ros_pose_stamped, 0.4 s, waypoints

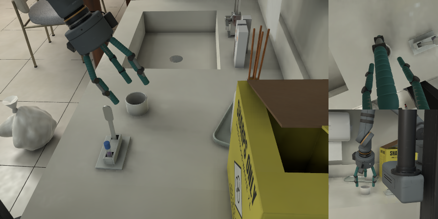R 476 203 77, 48 -8 -88, 28 -93 24, 91. Base. Camera 663 -427 540, -12 75 -65, 99 11 -6
pose: {position: {x: 0.4765, y: 0.2034, z: 0.0772}, orientation: {x: 0.954, y: 0.167, z: 0.236, w: 0.083}}
gripper: {position: 0.0911}
base: {forward: 0.0000, left: 0.0000, turn_left: 0.000}

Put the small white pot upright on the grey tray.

pose: {position: {x: 0.4853, y: 0.2018, z: 0.0453}, orientation: {x: 0.954, y: 0.167, z: 0.235, w: 0.081}}
base: {forward: 0.0000, left: 0.0002, turn_left: 0.000}
